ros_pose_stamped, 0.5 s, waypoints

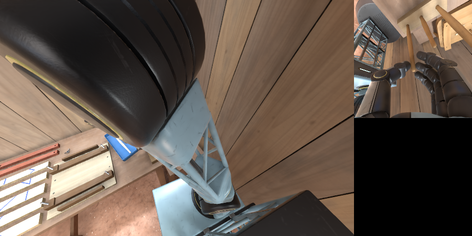R 418 194 577, -8 -54 -84, 92 -37 16, 10, tips 0 -18 176, 30 16 178, 0 16 178, -30 16 178. Camera 14 174 1161, 63 -25 -73, -37 -93 0
pose: {position: {x: 0.4182, y: 0.1943, z: 0.5767}, orientation: {x: 0.807, y: 0.518, z: -0.185, w: 0.215}}
gripper: {position: 0.0101}
thumb: {thumb_x: 0.0000, thumb_y: -0.0178, thumb_z: 0.1757}
index: {index_x: 0.0303, index_y: 0.0164, index_z: 0.1782}
middle: {middle_x: 0.0000, middle_y: 0.0156, middle_z: 0.1783}
ring: {ring_x: -0.0303, ring_y: 0.0160, ring_z: 0.1785}

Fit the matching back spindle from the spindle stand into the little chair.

pose: {position: {x: 0.4183, y: 0.1944, z: 0.5767}, orientation: {x: 0.807, y: 0.518, z: -0.185, w: 0.215}}
gripper: {position: 0.0102}
thumb: {thumb_x: 0.0000, thumb_y: -0.0185, thumb_z: 0.1758}
index: {index_x: 0.0303, index_y: 0.0087, index_z: 0.1782}
middle: {middle_x: 0.0000, middle_y: 0.0153, middle_z: 0.1776}
ring: {ring_x: -0.0303, ring_y: 0.0077, ring_z: 0.1782}
